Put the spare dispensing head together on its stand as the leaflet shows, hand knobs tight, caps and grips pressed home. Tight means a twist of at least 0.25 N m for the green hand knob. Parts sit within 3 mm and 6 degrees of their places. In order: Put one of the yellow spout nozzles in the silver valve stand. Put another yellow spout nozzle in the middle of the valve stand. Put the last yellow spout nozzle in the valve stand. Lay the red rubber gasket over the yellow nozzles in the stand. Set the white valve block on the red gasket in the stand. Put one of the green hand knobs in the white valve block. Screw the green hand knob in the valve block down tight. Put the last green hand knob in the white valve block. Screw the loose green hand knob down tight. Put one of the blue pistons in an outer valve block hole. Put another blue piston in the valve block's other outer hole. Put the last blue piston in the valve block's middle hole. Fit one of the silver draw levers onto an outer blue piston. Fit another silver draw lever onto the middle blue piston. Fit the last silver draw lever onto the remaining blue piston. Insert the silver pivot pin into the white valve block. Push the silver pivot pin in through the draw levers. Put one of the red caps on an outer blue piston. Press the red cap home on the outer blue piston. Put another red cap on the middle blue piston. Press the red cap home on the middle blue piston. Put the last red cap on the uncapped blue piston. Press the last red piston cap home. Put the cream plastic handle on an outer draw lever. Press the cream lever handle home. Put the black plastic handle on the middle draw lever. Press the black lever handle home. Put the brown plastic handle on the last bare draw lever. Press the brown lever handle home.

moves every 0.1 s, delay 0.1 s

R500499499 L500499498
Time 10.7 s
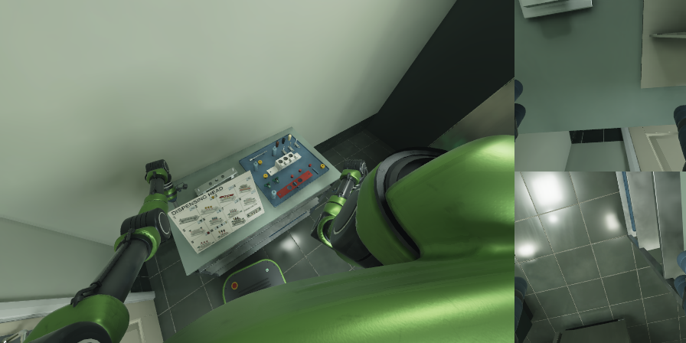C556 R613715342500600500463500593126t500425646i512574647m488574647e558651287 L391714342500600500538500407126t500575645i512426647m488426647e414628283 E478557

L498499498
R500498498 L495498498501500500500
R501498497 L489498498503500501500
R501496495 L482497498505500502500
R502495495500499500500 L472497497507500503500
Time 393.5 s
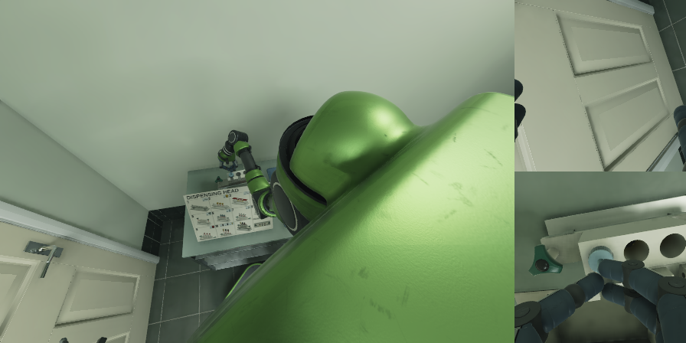C555 R462700398501600499598499518000t500492643i512509645m488510645e512649323 L360702213435571527565571473126t500575645i512426647m488426647e471657199 E448555

Rt500495501i500504500m500503500
R501496499t500487500i500513500m500512500
R501493499t500479500i500521500m500520500
R508491500500502500500t500483500
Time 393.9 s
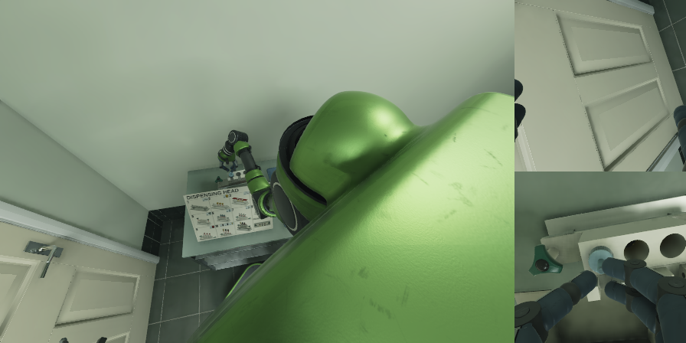C555 R462700398501600499598499518015t500483646i512515646m488516646e512649323 L360702213435571527565571473126t500575645i512426647m488426647e471657199 E448555

R517492501500505500500m500511500
R531496503500509500500
R542501506501513500500
R551505508501516500500
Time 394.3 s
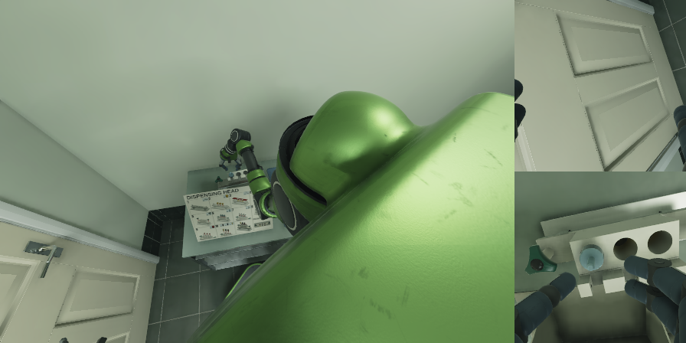C555 R468698399501600498599500512043t500469646i512530646m488529646e515650321 L360702213435571527565571473126t500575645i512426647m488426647e471657199 E448555

R555506509501517500500
R556506510501518500500
R556505511501518500500
R556506511501517500500
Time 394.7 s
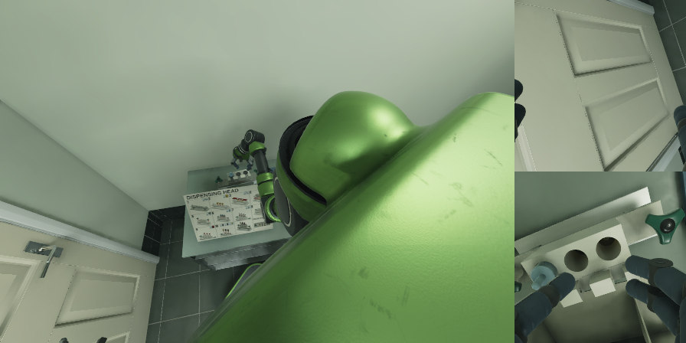C555 R485700403500600499600500493043t500469646i512530646m488530646e521652317 L360702213435571527565571473126t500575645i512426647m488426647e471657199 E448555

R555506510501517499500
R556507510501516499500
R557508509501516499500
R558508509501515500500
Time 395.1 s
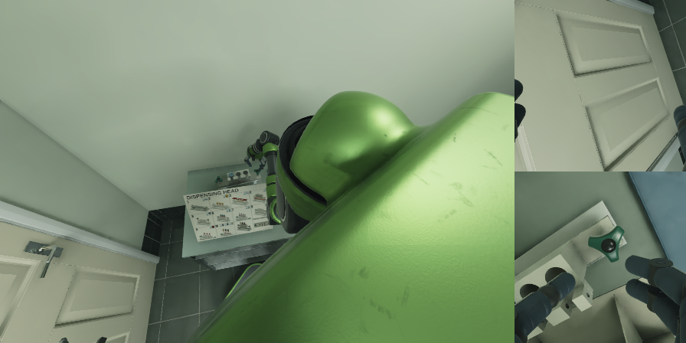C555 R504702407500600500597500474043t500469646i512530646m488530646e526653316 L360702213435571527565571473126t500575645i512426647m488426647e471657199 E448555

R557508508501515500500
R556508508500514500500
R554507509500513499500
R555507509500513499500
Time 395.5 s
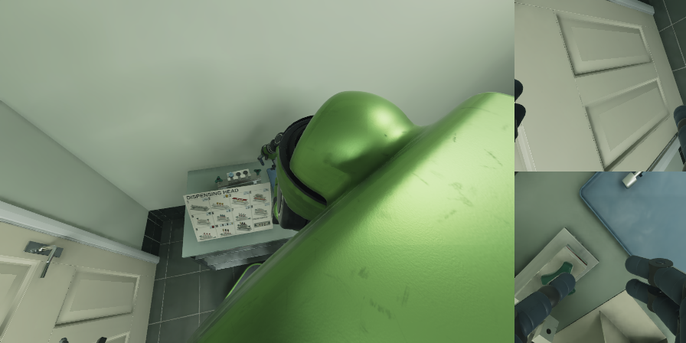C555 R522705410500600500591500458043t500469646i512530646m488530646e530652317 L360702213435571527565571473126t500575645i512426647m488426647e471657199 E448555

R556508509500512499500
R558509509501512500500
R558510509501512500500
R557510508501513500500
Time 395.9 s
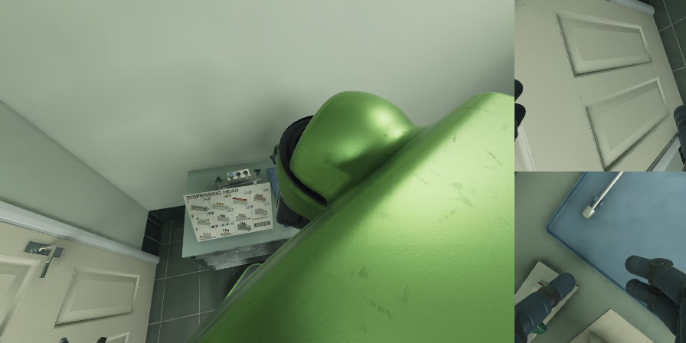C555 R540708413500600500584500446043t500469646i512530646m488530646e535651320 L360702213435571527565571473126t500575645i512426647m488426647e471657199 E448555

R556508508500513499500
R556507508500513499500
R556506508500513499500
R555507508500512499500
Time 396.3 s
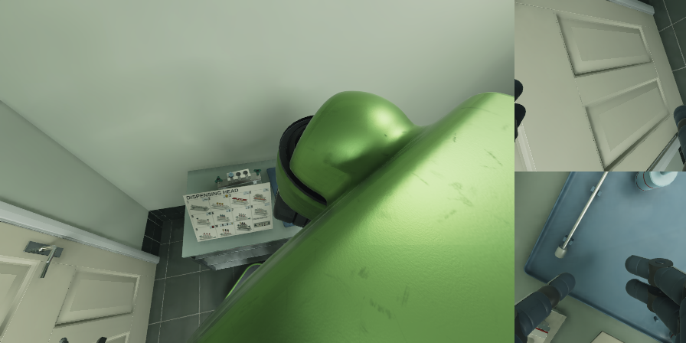C555 R558712417500600500575500434043t500469646i512530646m488530646e542648325 L360702213435571527565571473126t500575645i512426647m488426647e470657199 E448555

R554508508500512500500
R548508507501510500500
R541507505501509500500
R530506503501506499500
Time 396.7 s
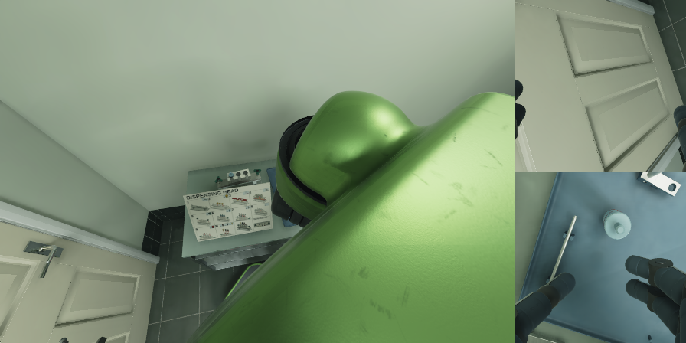C555 R575715420500600500566500425043t500469646i512530646m488530646e549643331 L360702213435571527565571473126t500575645i512426647m488426647e470657199 E448555

R520504502500504499500
R511502501
R505500500
hold
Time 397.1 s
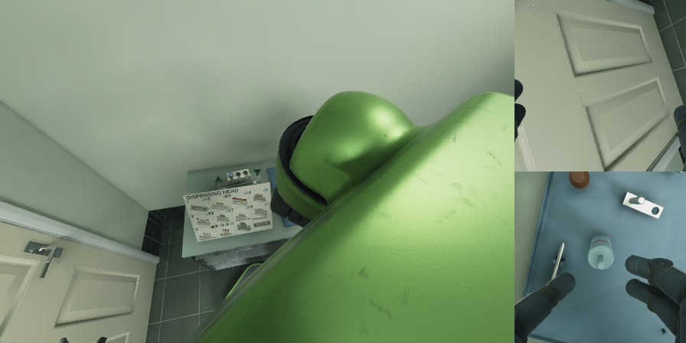C555 R582716421500600500563500422043t500469646i512530646m488530646e552641333 L359702213435571527565571473126t500575645i512426647m488426647e470657199 E448555

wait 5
R499499499
hold
hold
hold
R500501498
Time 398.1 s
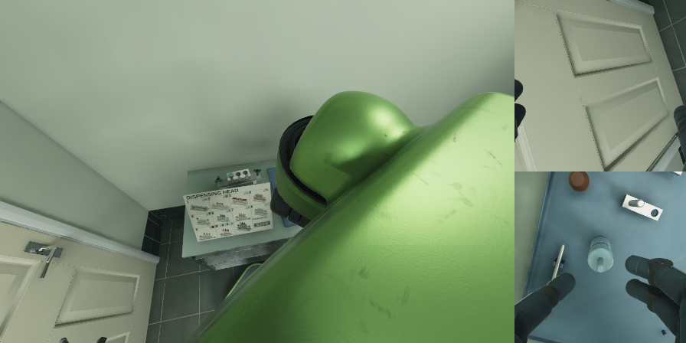C555 R582716421501600500563500422043t500469646i512530646m488530646e552641333 L360702213435571527565571473126t500575645i512426647m488426647e470657199 E448555

R500504499
R500509499
R501513499
R501519499
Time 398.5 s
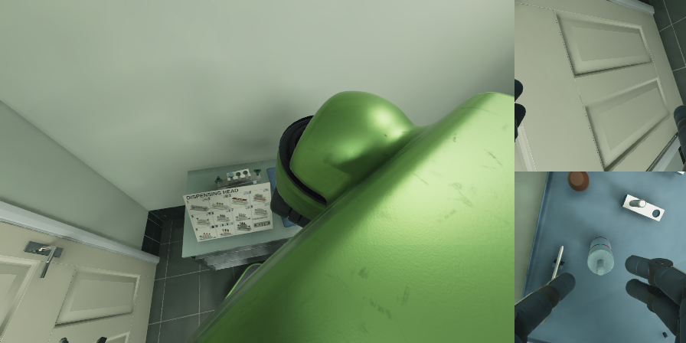C555 R582719421501600500563500422043t500469646i512530646m488530646e552640334 L360702213435571527565571473126t500575645i512426647m488426647e470657199 E448555

R501523499
R501522500
R500519499
R500514499
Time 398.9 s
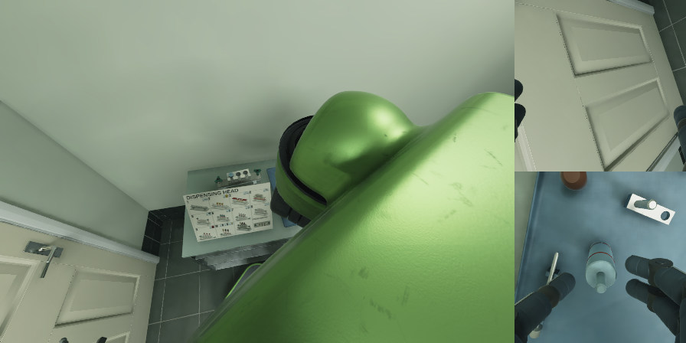C555 R582726421501600500563500422043t500469646i512530646m488530646e554638337 L360702213435571527565571473126t500575645i512426647m488426647e470657199 E448555

R499510499
hold
hold
hold
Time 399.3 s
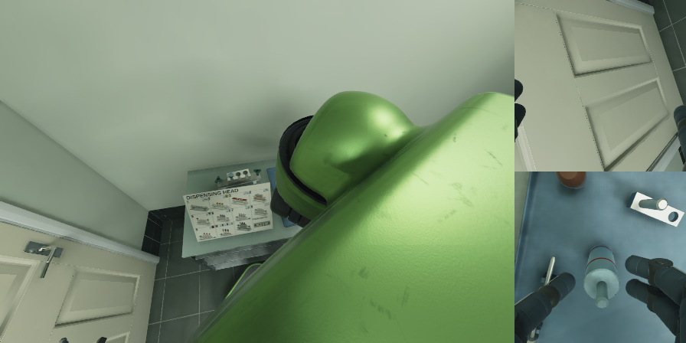C555 R582729421501600500563500422043t500469646i512530646m488530646e555636339 L360702213435571527565571473126t500575645i512426647m488426647e470657199 E448555

hold
Rt500505500i500495500m500495500
hold
Rt500505500
Rt500505500i500495500m500495500
Rt500505500i500495500m500495500
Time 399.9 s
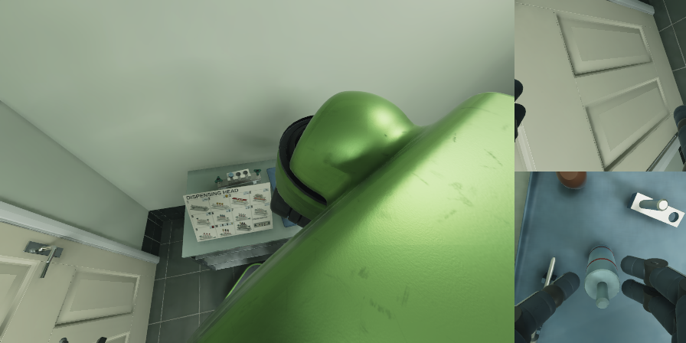C555 R582729421501600500563500422034t500474646i512525646m488525646e555636339 L360702213435571527565571473126t500575645i512426647m488426647e470657199 E448555

Rt500505500
Rt500505500i500496500m500495500
Rt500505500i500496500m500495500
Rt500500499i500496500m500501500
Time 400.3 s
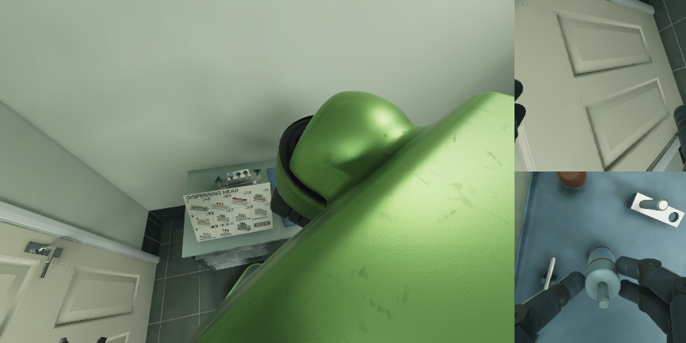C555 R582729421501600500563500422024t500479646i512520646m488521647e555636339 L360702213435571527565571473126t500575645i512426647m488426647e470657199 E448555

Rt500502499i500499500m500499500
Rt500507498i500497499m500495499
Rt500512496i500494498m500491497
hold
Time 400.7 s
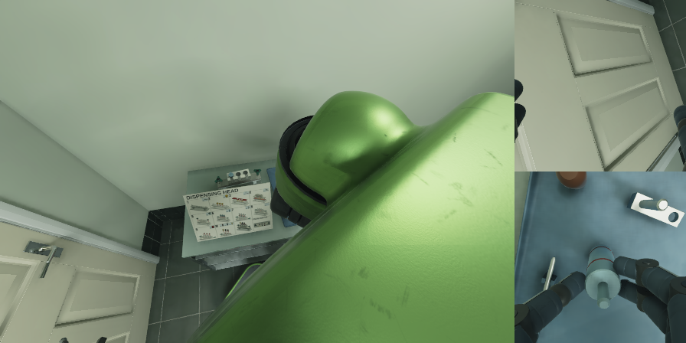C555 R582729421501600500563500422022t500481645i512520647m488520647e555636339 L360702213435571527565571473126t500575645i512426647m488426647e470657199 E448555

Ri500493498
Rt500509497
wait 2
R500496498
R500493497
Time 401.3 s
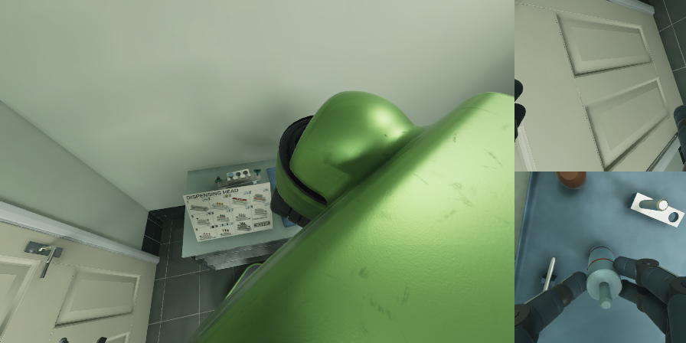C555 R582729421501600500563500422021t500481645i512519647m488520647e555636339 L360702213435571527565571473126t500575645i512426647m488426647e470657199 E448555

R500486497
R500480497
R500476497
R500474498
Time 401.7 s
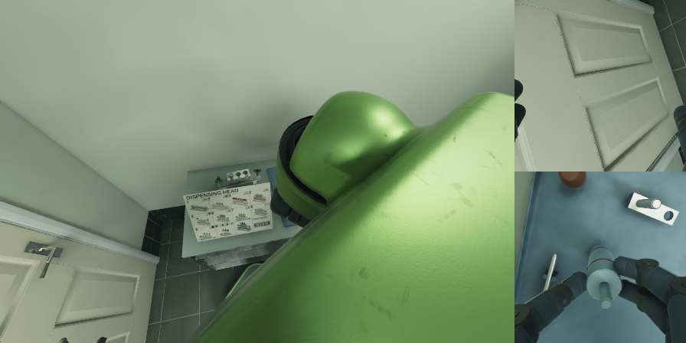C555 R582725421501600500563500422021t500481645i512519647m488520647e553639335 L360702213435571527565571473126t500575645i512426647m488426647e470657199 E448555

R500478498i500492497m500491497
R500483499t500510497i500491497m500490497
R500490499t500511496i500490496m500489496
Rt500512496
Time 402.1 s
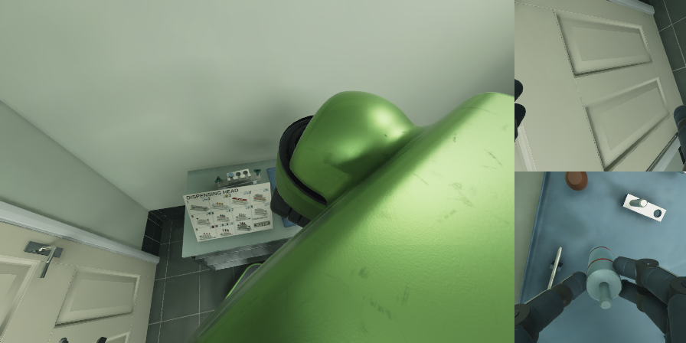C555 R582719421501600500563500422021t500481645i512519646m488520647e552641333 L360702213435571527565571473126t500575645i512426647m488426647e470657199 E448555

hold
Ri500491497m500489497
hold
hold
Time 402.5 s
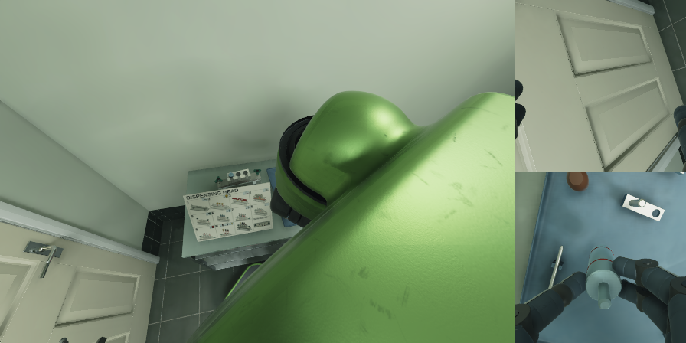C555 R582718421501600500563500422021t500481645i512519646m488520646e552641333 L360702213435571527565571473126t500575645i512426647m488426647e470657199 E448555

R498497499500499500500
R495496499500497500500
R489493497500493500500
R483490495500489500500
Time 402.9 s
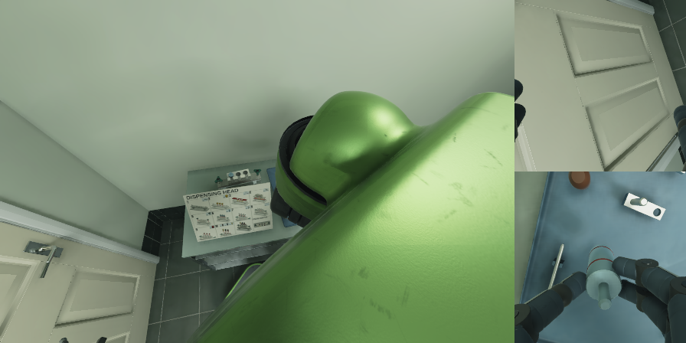C555 R581717421501600500565500424021t500481645i512519646m488520647e551641333 L360702213435571527565571473126t500575645i512426647m488426647e470657199 E448555

R475486494500485500500
R469483493500481500500
R464481491500479501500
R463480491500477501500
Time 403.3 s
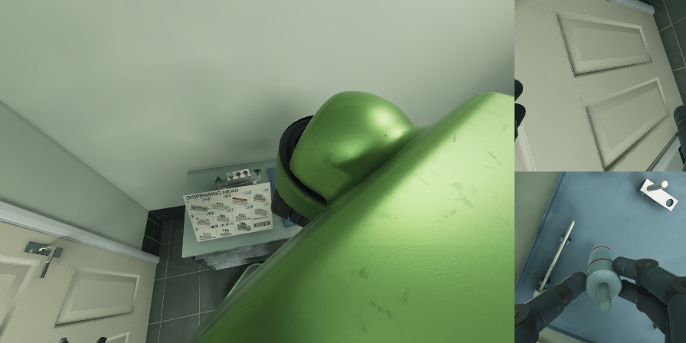C555 R571713419501600500578500438021t500481645i512519646m488520647e547644330 L360702213435571527565571473126t500575645i512426647m488426647e470657199 E448555

R462479491500477501500
R461479492500477500500
R458477492500478500500
R455477491499479500500
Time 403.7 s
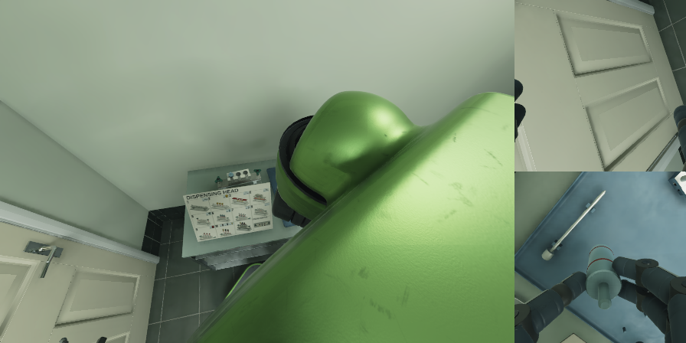C555 R559706416501600501592500460021t500481645i512519646m488520647e543646328 L360702213435571527565571473126t500575645i512426647m488426647e470657199 E448555

R452479490499481501500
R450482490499483501500
R449485491500487501500
R448487493500491501500
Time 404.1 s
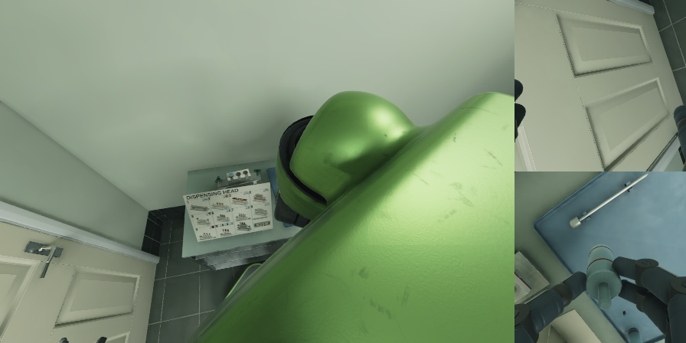C555 R543700414500600500598500479021t500481645i512519646m488520647e537648326 L360702213435571527565571473126t500575645i512426647m488426647e470657199 E448555

R447488493500494500500
R446490492500495500500
R445490491500495500500
R444490489500495501500
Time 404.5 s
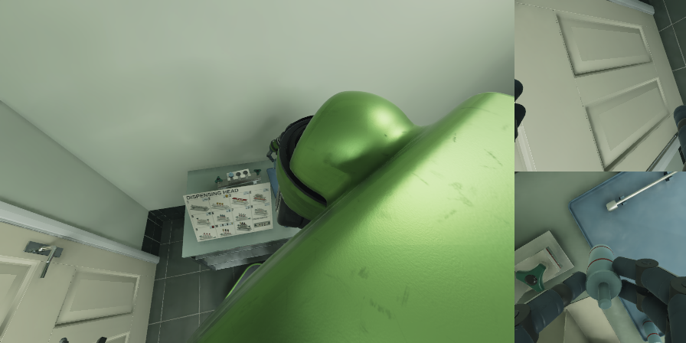C555 R525697412501600500599499486021t500481645i512519646m488520647e531650324 L360702213435571527565571473126t500575645i512426647m488426647e470657199 E448555

R444491489500493501500
R445493489500490501500
R447495489500486500500
R448497488500484500500
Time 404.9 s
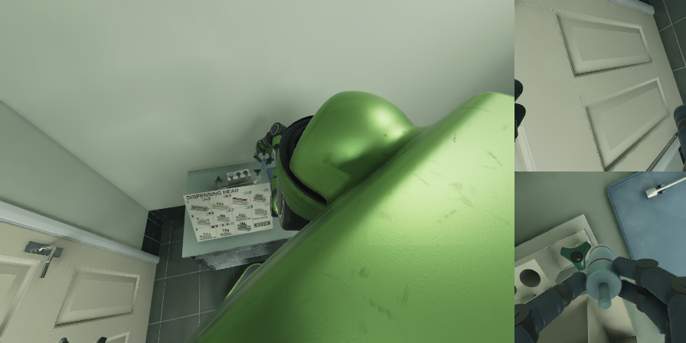C555 R507695408500600500600500496021t500481645i512519646m488520647e526650322 L360702213435571527565571473126t500575645i512426647m488426647e471657199 E448555

R448498488500483500500
R449500488500483501500
R455503488500485500500
R463506490500489500500
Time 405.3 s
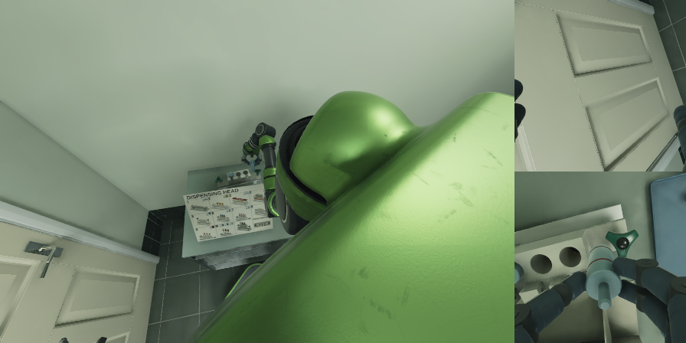C555 R490695405501600500599499515021t500481645i512519646m488520647e521650323 L360702213435571527565571473126t500575645i512426647m488426647e471657199 E448555

R474505492500493500500
R483503494500496500500
hold
R497500497
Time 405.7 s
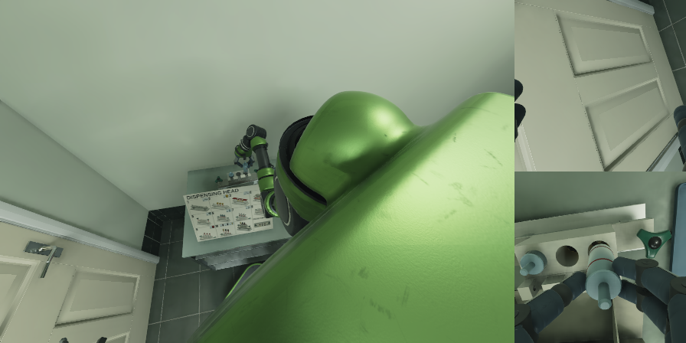C555 R483697403501600500598499521021t500481645i512519646m488520647e519650323 L360702213435571527565571473126t500575645i512426647m488426647e471657199 E448555

hold
hold
R500499499
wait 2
R501500500
R501502500m500488496
R501503501501500499500
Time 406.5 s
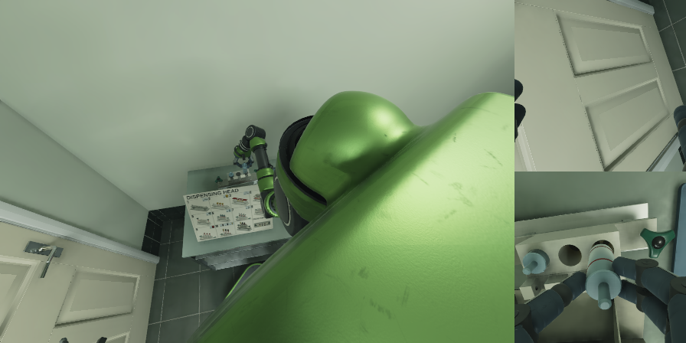C555 R483697403501600500598499521021t500481645i512519646m488520647e519650323 L360702213435571527565571473126t500575645i512426647m488426647e471657199 E448555

R501504500
R500502500
hold
hold
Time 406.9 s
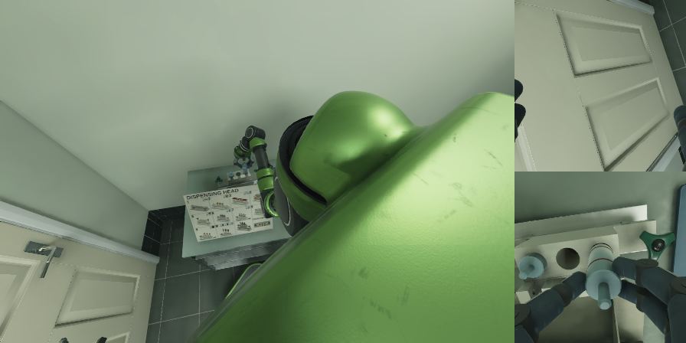C555 R483698403502600501598498521021t500481645i512519646m488520646e518650322 L360702213435571527565571473126t500575645i512426647m488426647e471657199 E448555

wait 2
R501500499
R501501499
R501503499
R500504499
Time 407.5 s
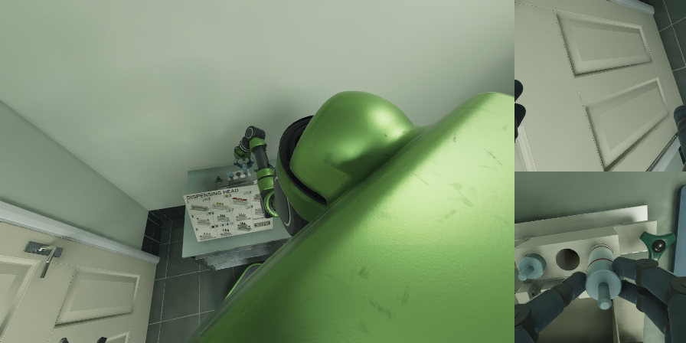C555 R483699403502600501598498521021t500481645i512519646m488520646e519650322 L360702213435571527565571473126t500575645i512426647m488426647e471657199 E448555

R500506499
R500508499
R500510500
R501511500
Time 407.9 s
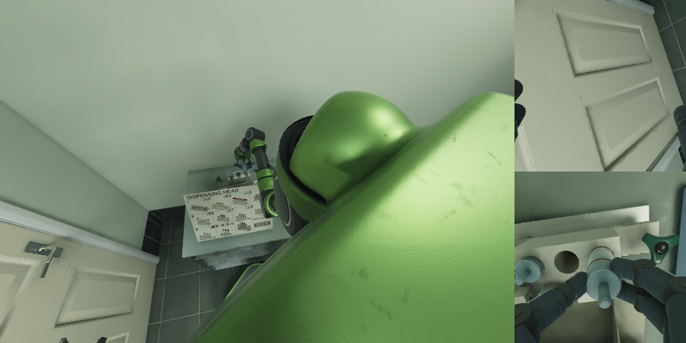C555 R483702403502600501598498521015t500484644i512516645m488517646e518650322 L360702213435571527565571473126t500575645i512426647m488426647e471657199 E448555

R501512500
R501512500
R500512499
R500511498
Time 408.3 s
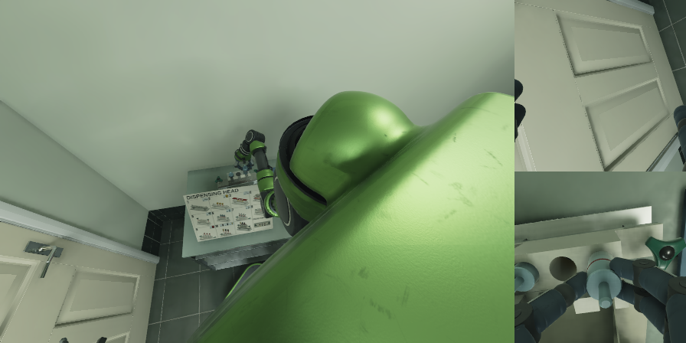C555 R483706404502600501598498521015t500484644i512516645m488517646e518650323 L360702213435571527565571473126t500575645i512426647m488426647e471657199 E448555

R500510498
R500510498t500508498i500492498m500489496
R501508498
R501507498
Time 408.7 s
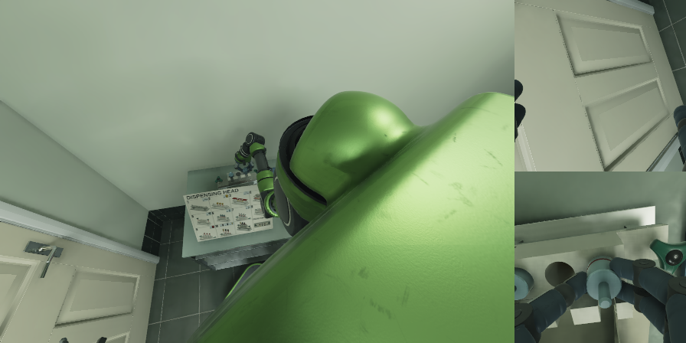C555 R483710403502600501598498521015t500484645i512516646m488517646e518650322 L360702213435571527565571473126t500575645i512426647m488426647e471657199 E448555

R501504499
R500503499
Rt500505498i500496498m500493497
hold
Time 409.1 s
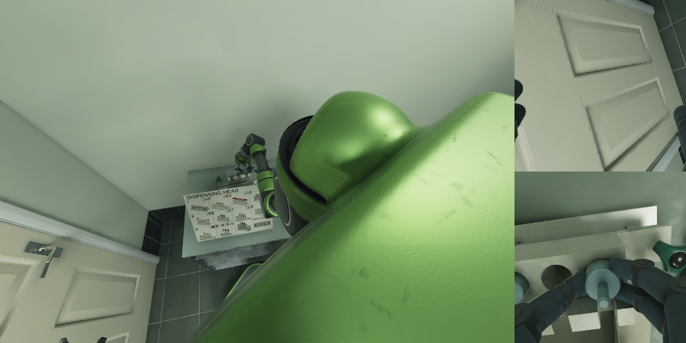C555 R483711403502600501598498521016t500483645i512516646m488517646e519650322 L360702213435571527565571473126t500575645i512426647m488426647e471657199 E448555

hold
Ri500496499m500493498
hold
hold
Rt500503499i500498499m500496499
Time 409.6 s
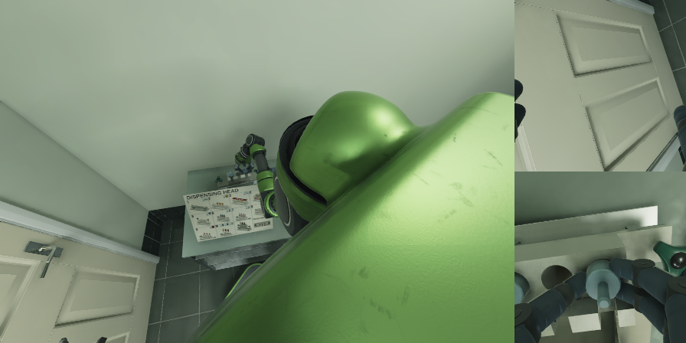C555 R483711403502600501598498521016t500483645i512516646m488517646e518650322 L360702213435571527565571473126t500575645i512426647m488426647e471657199 E448555

Rt500499500i500500499m500500499
Rt500498500i500502500m500501500
R501499499t500497500i500503500m500503500
Rt500496500i500504500m500504500
